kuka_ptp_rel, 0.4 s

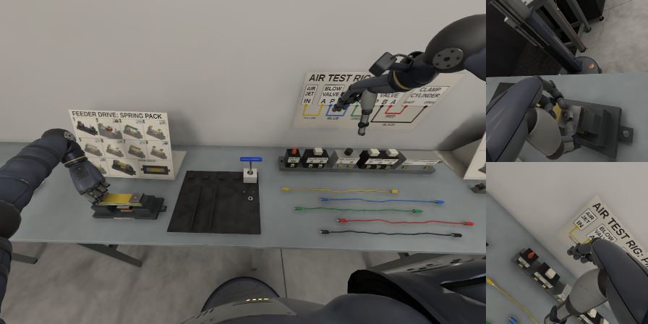R joints 2 111 11 117 95 -60 34, 468 -380 357, 0 0 -100, 100 0 0, 96, tips 15 -12 123, 21 106 124, 4 106 125, -13 107 122, -28 104 102. L joints 70 42 -71 37 91 -116 -156, 520 451 87, 1 0 -100, 88 48 1, 13, tips 19 -27 107, 18 -65 108, 7 -45 63, -10 -43 56, -22 -42 51. Torso joints 767. Base. Camera 128 -14 620, 65 -12 -75, -18 -98 0

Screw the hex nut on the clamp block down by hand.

R: PTP_REL {A1 -0.04, A2 0.09, A3 0.09, A4 0.00, A5 0.06, A6 -0.01, A7 0.03}
L: PTP_REL {A1 0.99, A2 0.60, A3 -2.77, A4 -0.62, A5 4.19, A6 1.57, A7 3.08}
L: GRIP(12.2)
L: SET_thumb({thumb_x -1.0, thumb_y -1.1, thumb_z -0.8})
L: SET_index({index_x -1.0, index_y -0.1, index_z 0.0})
L: SET_middle({middle_x 0.0, middle_y 1.4, middle_z 9.9})
L: SET_ring({ring_x 0.2, ring_y 2.8, ring_z 7.0})
L: SET_little({little_x 0.6, little_y 2.5, little_z 6.7})
